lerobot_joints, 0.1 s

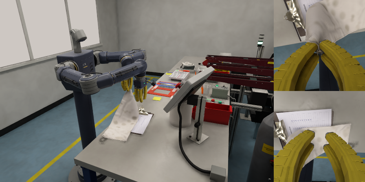R joints 93 37 -85 94 -128 119 28, 627 -211 1104, 1 0 -100, -20 -98 -1, 22. L joints 94 9 -84 106 134 -116 124, 473 -71 1107, 1 -2 -100, -20 -98 1, 2. Camera 973 -1339 1661, -29 88 -38, 95 31 -3
{"right_j1.pos": 93.2, "right_j2.pos": 37.1, "right_j3.pos": -84.7, "right_j4.pos": 93.7, "right_j5.pos": -127.5, "right_j6.pos": 119.2, "right_j7.pos": 27.8, "right_grip.pos": 20, "left_j1.pos": 94.2, "left_j2.pos": 9.1, "left_j3.pos": -84.1, "left_j4.pos": 105.5, "left_j5.pos": 133.8, "left_j6.pos": -115.8, "left_j7.pos": 123.8, "left_grip.pos": 1}

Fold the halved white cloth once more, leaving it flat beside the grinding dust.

{"right_j1.pos": 93.6, "right_j2.pos": 43.1, "right_j3.pos": -85.8, "right_j4.pos": 94.9, "right_j5.pos": -126.8, "right_j6.pos": 118.3, "right_j7.pos": 23.6, "right_grip.pos": 27, "left_j1.pos": 92.0, "left_j2.pos": 6.8, "left_j3.pos": -82.9, "left_j4.pos": 100.4, "left_j5.pos": 129.5, "left_j6.pos": -115.0, "left_j7.pos": 120.7, "left_grip.pos": 0}
